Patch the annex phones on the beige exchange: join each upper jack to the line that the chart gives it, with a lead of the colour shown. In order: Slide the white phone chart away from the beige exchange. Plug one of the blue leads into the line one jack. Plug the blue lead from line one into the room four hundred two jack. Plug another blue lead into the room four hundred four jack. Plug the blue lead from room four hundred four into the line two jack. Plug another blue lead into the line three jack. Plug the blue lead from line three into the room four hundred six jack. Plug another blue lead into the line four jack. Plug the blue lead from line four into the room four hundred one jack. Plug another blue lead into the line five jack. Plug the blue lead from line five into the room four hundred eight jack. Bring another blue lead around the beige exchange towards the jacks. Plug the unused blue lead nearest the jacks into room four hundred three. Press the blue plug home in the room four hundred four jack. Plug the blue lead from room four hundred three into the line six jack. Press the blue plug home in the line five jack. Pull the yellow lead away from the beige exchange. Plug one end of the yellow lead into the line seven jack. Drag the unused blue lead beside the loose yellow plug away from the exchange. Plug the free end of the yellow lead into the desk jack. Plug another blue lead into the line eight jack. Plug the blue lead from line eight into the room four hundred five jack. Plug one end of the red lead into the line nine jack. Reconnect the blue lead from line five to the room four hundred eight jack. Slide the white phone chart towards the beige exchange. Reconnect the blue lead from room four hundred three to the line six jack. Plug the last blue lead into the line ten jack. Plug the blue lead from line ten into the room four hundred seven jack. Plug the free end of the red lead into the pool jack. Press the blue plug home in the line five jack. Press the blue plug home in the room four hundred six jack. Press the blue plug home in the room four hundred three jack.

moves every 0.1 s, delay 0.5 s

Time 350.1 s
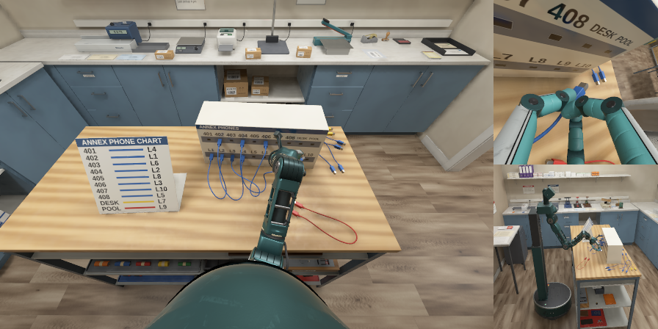C551 R547640371556558559580479444009t500492652i491495633m484509655e513644278 E500550

R465486501508487507500
R465489501508487508500
R465492501507486509500
R467494501505486510500
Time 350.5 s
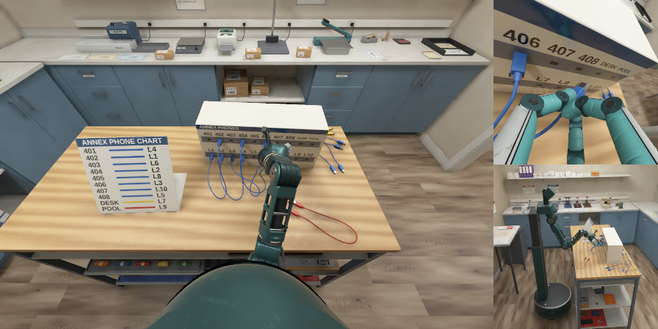C551 R534631373542549576589492456009t500492652i491495633m484509655e512645275 E500550

R468497501504487511500
R469499501503487512500
R470500502503487512500
R471500502502488513500
